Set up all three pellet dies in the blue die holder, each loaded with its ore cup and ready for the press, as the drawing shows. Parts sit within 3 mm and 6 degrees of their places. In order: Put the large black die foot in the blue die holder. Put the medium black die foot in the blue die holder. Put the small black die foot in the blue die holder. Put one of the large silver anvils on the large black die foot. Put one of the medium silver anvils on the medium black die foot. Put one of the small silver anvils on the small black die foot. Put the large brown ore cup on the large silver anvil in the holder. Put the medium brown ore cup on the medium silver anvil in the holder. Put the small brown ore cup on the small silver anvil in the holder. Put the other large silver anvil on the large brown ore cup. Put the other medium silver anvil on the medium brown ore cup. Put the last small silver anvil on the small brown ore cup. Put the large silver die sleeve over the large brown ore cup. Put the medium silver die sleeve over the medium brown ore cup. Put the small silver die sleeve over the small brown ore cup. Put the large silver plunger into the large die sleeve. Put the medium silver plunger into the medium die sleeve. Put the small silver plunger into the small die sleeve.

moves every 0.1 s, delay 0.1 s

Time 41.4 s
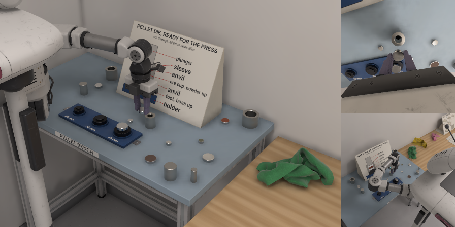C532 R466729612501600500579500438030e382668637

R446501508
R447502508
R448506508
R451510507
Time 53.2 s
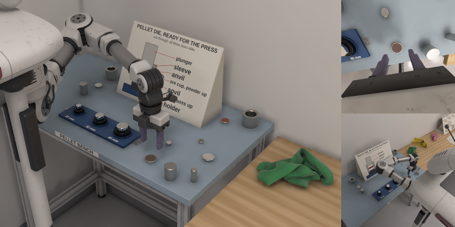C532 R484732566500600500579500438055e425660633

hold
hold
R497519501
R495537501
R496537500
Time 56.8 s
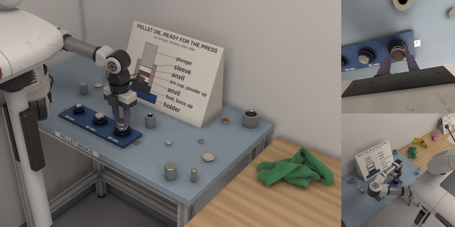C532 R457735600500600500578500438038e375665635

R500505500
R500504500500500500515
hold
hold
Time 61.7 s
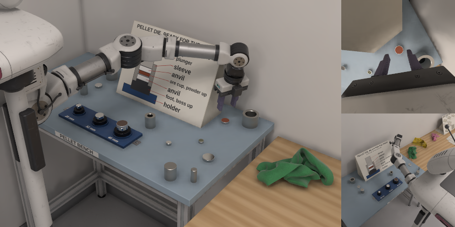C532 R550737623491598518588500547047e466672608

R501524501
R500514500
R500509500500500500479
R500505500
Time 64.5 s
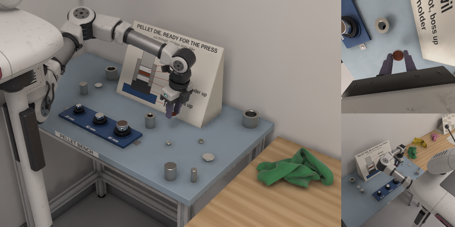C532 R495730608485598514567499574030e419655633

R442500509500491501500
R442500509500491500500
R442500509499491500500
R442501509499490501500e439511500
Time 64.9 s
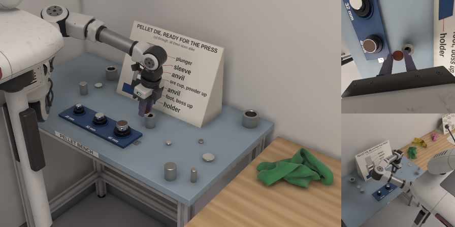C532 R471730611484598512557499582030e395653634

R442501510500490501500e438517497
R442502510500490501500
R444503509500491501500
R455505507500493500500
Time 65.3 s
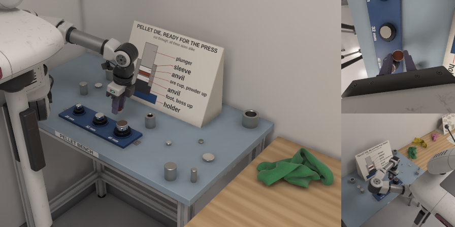C532 R444731616481598509543500590030e369657631

R469507505500495500500
R484505503
hold
hold
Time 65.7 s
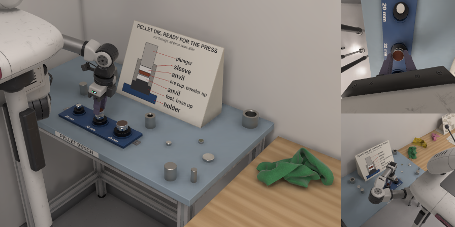C532 R435732617481598509539499592030e359658627

R500500500
hold
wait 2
R500503500
R500506501
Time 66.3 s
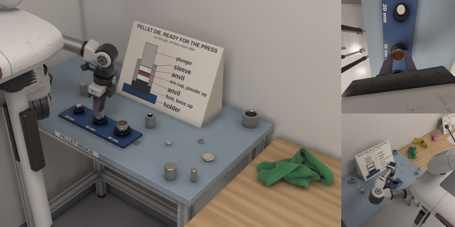C532 R435733617481598509539500592030e359658627

R500507501
R500506501
R500505500
R500505500500500500515
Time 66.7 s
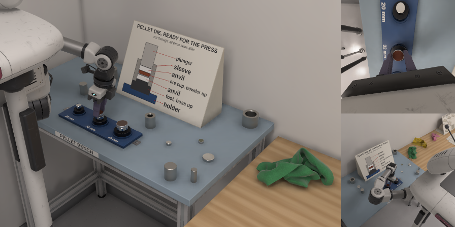C532 R435735617481598509539499592030e360659628

hold
hold
hold
hold
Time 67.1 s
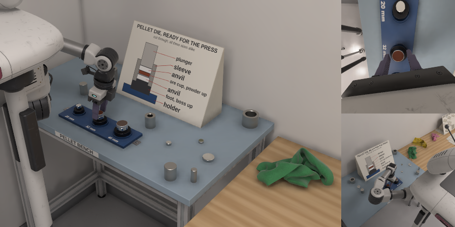C532 R435736617481598508539500592045e360660628

hold
R505492499500503500500
R512486497500506499500
R522486494499512499500
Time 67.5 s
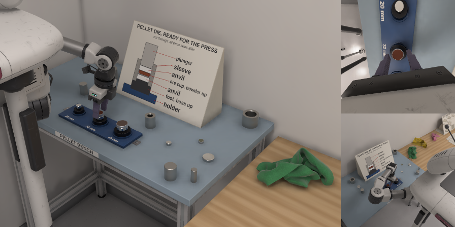C532 R437733617482598509543499590045e361658628

R530491492499517499494
R534495491498519499500
R535497490498519498500
R535498490498519498494
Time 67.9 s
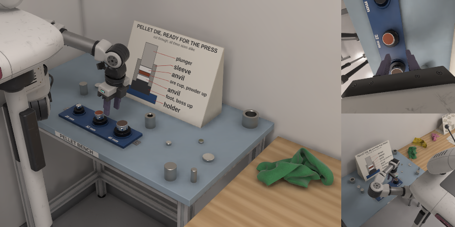C532 R452730613487599511567500574035e374658633

R534499490499520498500
R534500490499520498500
R534500490498520499500
R535500490498519499500
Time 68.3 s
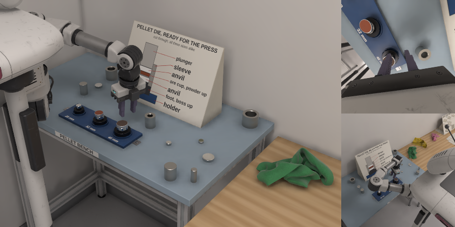C532 R465730609492599512584500554035e387660636

R535500490498519499500
R534500490498520499500
R534500490498520499500
R534500490498519499500e531510501
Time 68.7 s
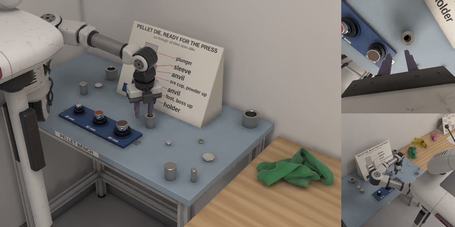C532 R479730605496599511596500528035e401663637

R534500489498519499500
R534500489498519499500
R534500490498520500500
R533501490497520500500
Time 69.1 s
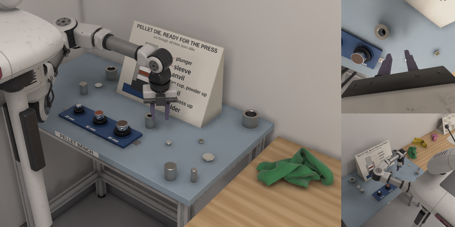C532 R494730600500600508600500500035e414666637

R533501489497519500500
R533500490498519500500
R533500490498520500500
R533501489498520500500
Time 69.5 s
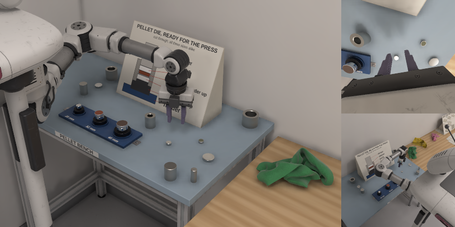C532 R509730595501600503595500468035e427669634

R533502489498519501500
R533502490498519501500
R532503490498519501500
R526505492499515500500
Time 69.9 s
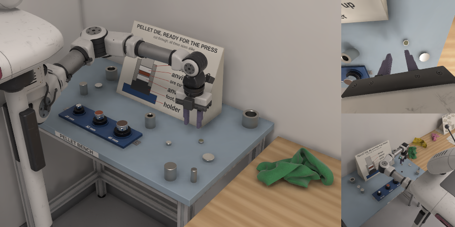C532 R523731591500600500583500444035e440671629

R518506494500511500500
R510504497500506500500
hold
hold
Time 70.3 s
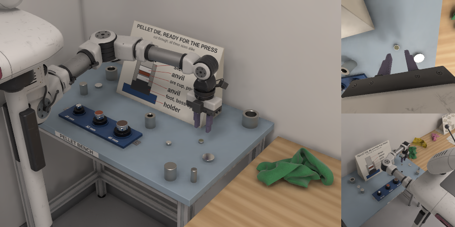C532 R526733590500600500578500438035e444673626

hold
hold
R498517502
R497534503
R498534503
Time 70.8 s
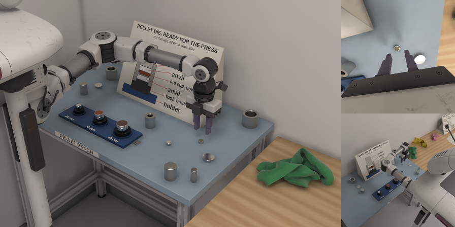C532 R526740591500600500578500438035e444676627

R499523501
R499513500
R500508500500500500479
R501504500
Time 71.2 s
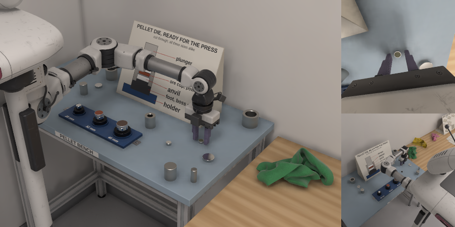C532 R526747591500600500578500438035e444679627

R500503500
hold
hold
hold
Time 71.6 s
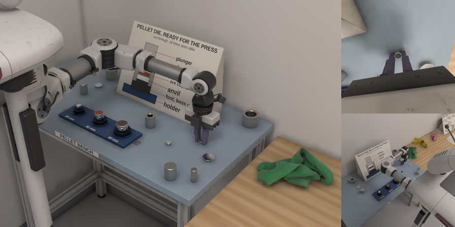C532 R526747591500600500578500438018e444680627

hold
R500500500500500500495
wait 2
R500488500500500500504
R497476501
R487464505
R475460509
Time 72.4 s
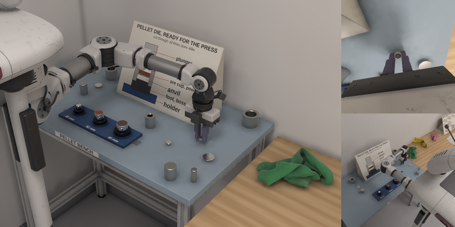C532 R523739592500600500578500438018e441675628

R463466515e462484516
R454478518e454493518
R448489520e448495517
R446495520e446497514
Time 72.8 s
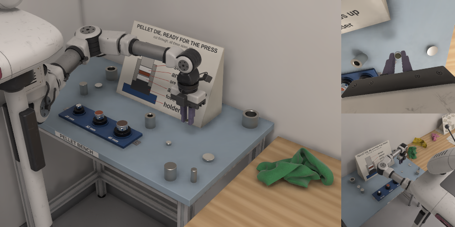C532 R508728598501600500578499438018e423670635

R446498521
R446500521
R446501521
R446501520499500501500
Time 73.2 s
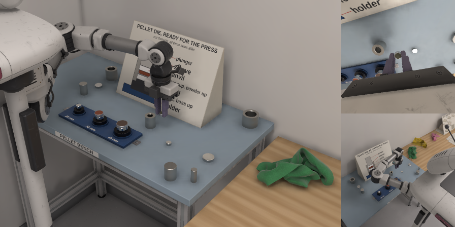C532 R486728606501600500578500438018e399670639

R446500521
R446500521
R446500520
R446500520
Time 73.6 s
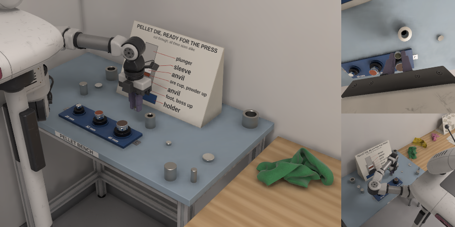C532 R464728615501600500578499438018e373672635

R446501521
R446501521
R446501520500500501500
R446501520e451509467
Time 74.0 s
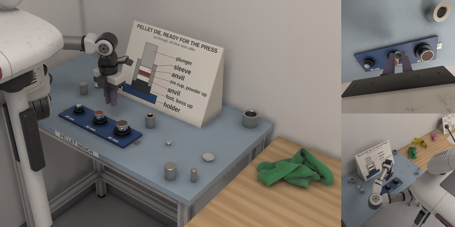C532 R438728625501600500578499438018e348674624

R446503520e454510464
R448506519e458511463
R459511515
R473513510500500501500
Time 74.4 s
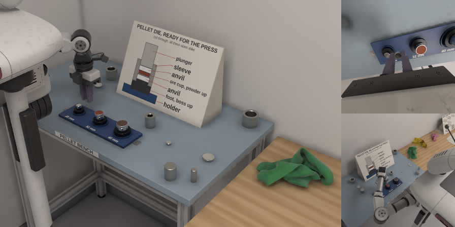C532 R418730632501600500578499438018e331679609

R488510505
hold
R500500500
hold
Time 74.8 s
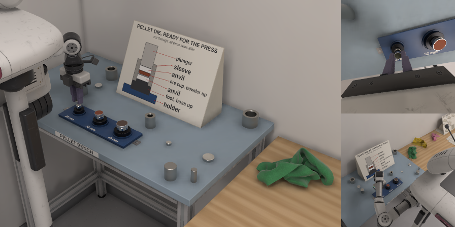C532 R415733634500600500578500438018e329680607

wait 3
R499502500
R499505501
R500506501
R500506500
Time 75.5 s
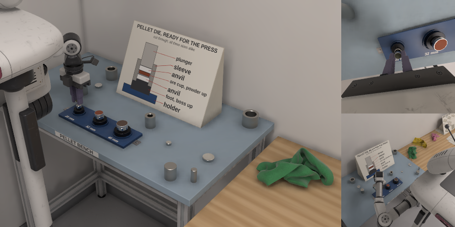C532 R415734634500600500578500438018e329681607

R500505500
R500504500500500500515
hold
hold
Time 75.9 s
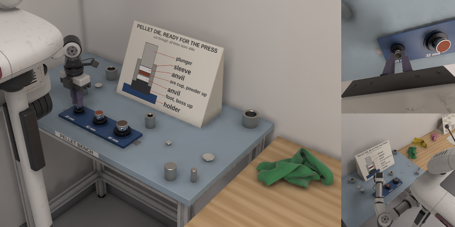C532 R415736634500600500578500438018e329681607

hold
hold
hold
R501489499
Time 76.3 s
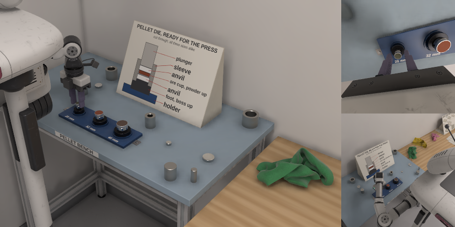C532 R415736634500600500578500438033e329681607

R506478497500500500522
R521476488
R537482480
R547490475
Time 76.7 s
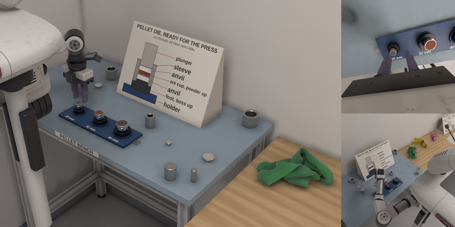C532 R425727628500600500578500438055e335676613

R550497473
R550500472500500499500
R550500472
R550500472
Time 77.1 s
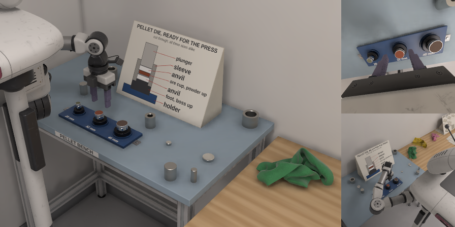C532 R446727616500600500578500438055e354672627

R550500473
R549500473
R549500472
R550500472500500499500
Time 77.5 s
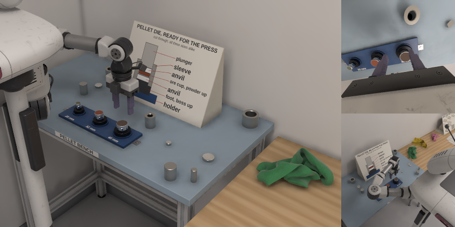C532 R464727606499600500578500438055e379669637

R550500472
R549500472
R549500472
R549500472
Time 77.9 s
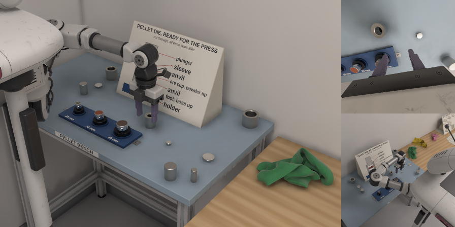C532 R484727594499600500578500438055e406667638

R549500472
R549500473
R549500473
R549500472
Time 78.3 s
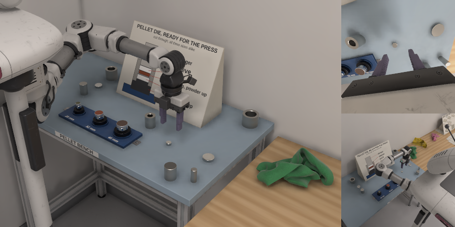C532 R505727583499600500578500438055e430667632

R549501472
R549503473
R546506475
R536510480
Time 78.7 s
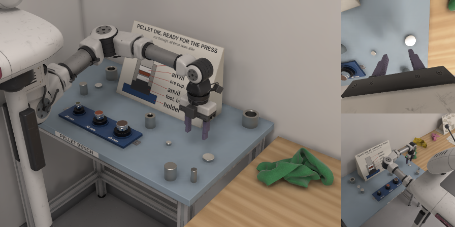C532 R527729570499600500578500438055e451668621

R523513487
R511510495
R504504499
hold
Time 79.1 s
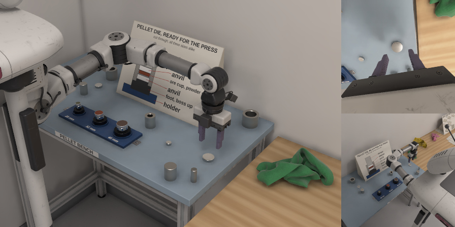C532 R531732567500600500578500438055e456670617

hold
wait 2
R498518500
R496536501
R497537501
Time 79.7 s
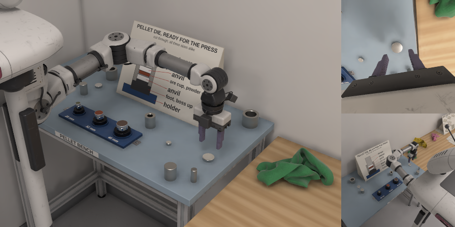C532 R530739567500600499578500438055e456674618

R499524501
R500513499
R500509500501500499477
R500505500
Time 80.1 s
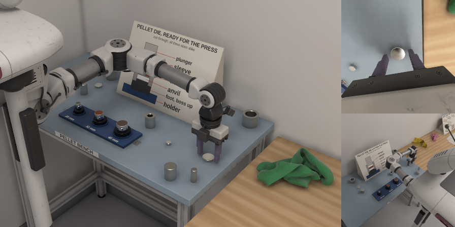C532 R530747568500600500578500438055e456677618

R500503500500500500500
hold
hold
hold
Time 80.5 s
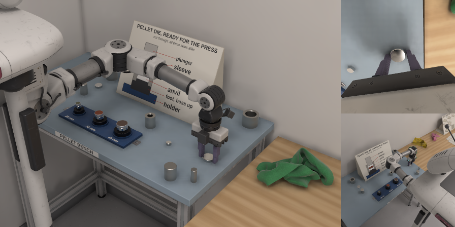C532 R530747568500600500578500438038e457678618

hold
R500500500500500500493
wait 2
R499489500
R497478501
R488466505
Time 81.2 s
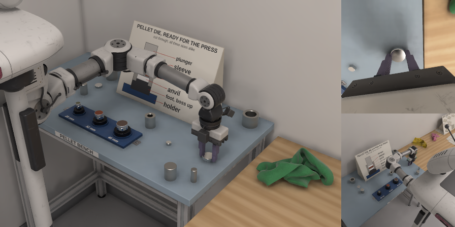C532 R529741568500600500578500438038e456675618

R477461510
R466466515
R457477519
R452488521
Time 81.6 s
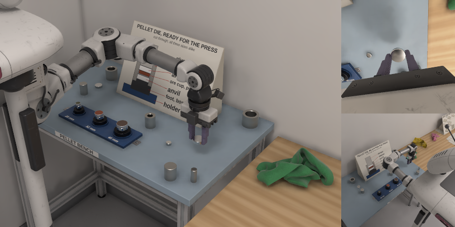C532 R517730574501600500578500438038e443667626

R450494522e452499523
R450498522
R449500523
R449500523
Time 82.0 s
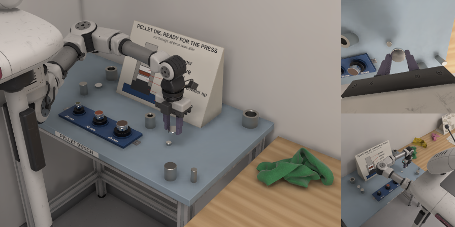C532 R493728584501600500578500438038e422667635

R449500523
R449500523
R449501523499500501500
R449502522
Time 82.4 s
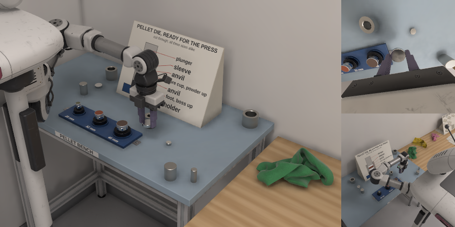C532 R472729594501600500578499438038e397667638

R451503521
R461505517
R474506512
R487505506
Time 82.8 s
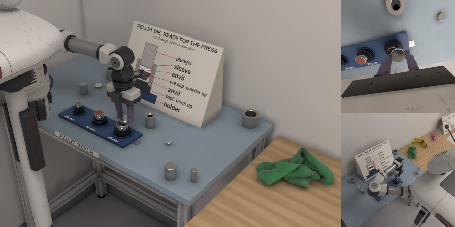C532 R458731600500600500578499438038e376670636

hold
hold
hold
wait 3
R499502500
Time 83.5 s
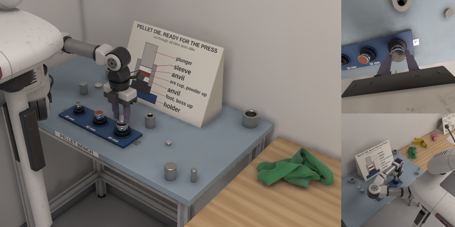C532 R457731600500600500578500438038e375670635

R499505501
R499506501
R500505500
R500504500
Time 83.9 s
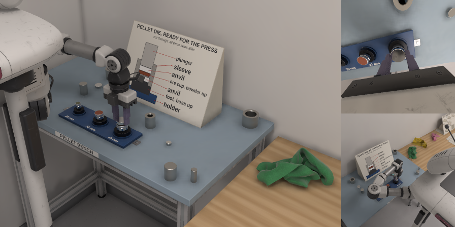C532 R457733600500600500578500438038e374671636

R500504500500500500515
hold
hold
hold
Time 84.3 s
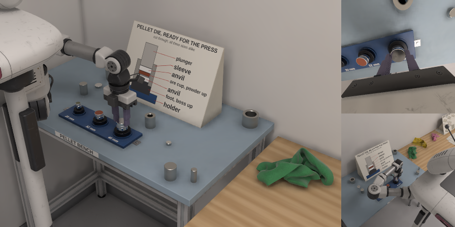C532 R457734600500600500578500438038e374671636

hold
hold
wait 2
R500489501
R498479505500499500500
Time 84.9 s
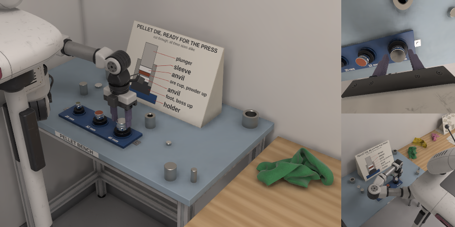C532 R457733600500600499578500438053e374671635

R492476520500497500500
R486479536500495500494
R482487547500493500500
R481495550500493500500
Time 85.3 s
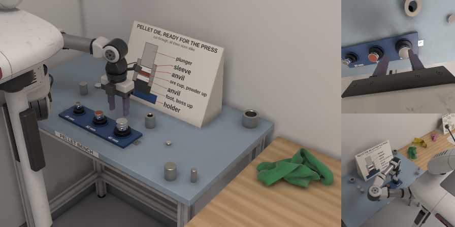C532 R453724611500600500581499442052e364668632

R481500552500493500500
R480501552501493501500
R480501552501493501500
R480500551500493500500
